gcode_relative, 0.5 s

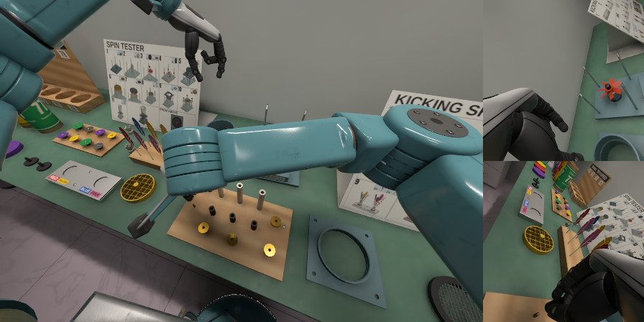R 375 183 87, 0 0 -100, 63 78 0, 6, tips 16 35 124, 21 56 125, 4 56 126. L 634 190 253, 0 0 -100, -59 81 0, 22, tips 15 -21 125, 15 -73 126, 7 -44 74. Base. Head 12 49. Camera 215 16 423, 64 13 -76, 21 -98 0

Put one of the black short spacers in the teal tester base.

T1 G91 G1 X38.0 Y-26.8 Z63.8 A0.0 B-0.2 C-1.6 S0.0
